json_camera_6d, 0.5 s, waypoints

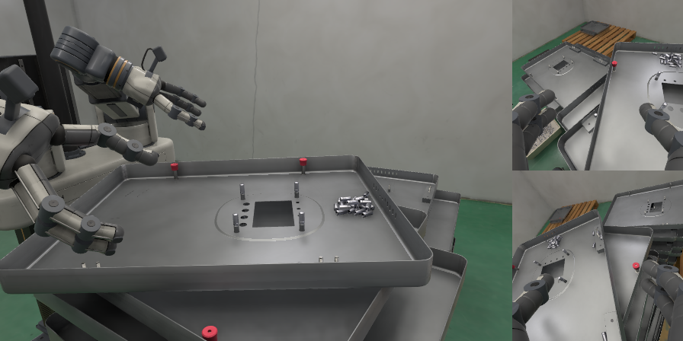R -134 22 371, 85 44 28, -9 65 -75, 100, tips 0 -59 146, 12 58 147, -12 58 147. L -120 -115 735, 84 41 36, 16 44 -88, 97, tips 0 57 146, 12 -56 147, -12 -56 147. Camera 1219, -6 -94 -33
{"right": {"position": [-0.134, 0.022, 0.371], "rotation": [0.518, -0.616, -0.593, -0.088, 0.651, -0.754], "gripper": 0.100, "thumb": [0.000, -0.059, 0.146], "index": [0.012, 0.058, 0.147], "middle": [-0.012, 0.058, 0.147]}, "left": {"position": [-0.120, -0.115, 0.735], "rotation": [0.524, -0.797, -0.302, 0.163, 0.442, -0.882], "gripper": 0.097, "thumb": [0.000, 0.057, 0.146], "index": [0.012, -0.056, 0.147], "middle": [-0.012, -0.056, 0.147]}}

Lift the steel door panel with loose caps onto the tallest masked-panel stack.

{"right": {"position": [-0.135, 0.021, 0.371], "rotation": [0.519, -0.616, -0.592, -0.087, 0.651, -0.754], "gripper": 0.105, "thumb": [0.000, -0.061, 0.145], "index": [0.012, 0.060, 0.146], "middle": [-0.012, 0.060, 0.146]}, "left": {"position": [-0.121, -0.115, 0.735], "rotation": [0.523, -0.797, -0.302, 0.165, 0.442, -0.882], "gripper": 0.106, "thumb": [0.000, 0.062, 0.146], "index": [0.012, -0.061, 0.147], "middle": [-0.012, -0.061, 0.147]}}
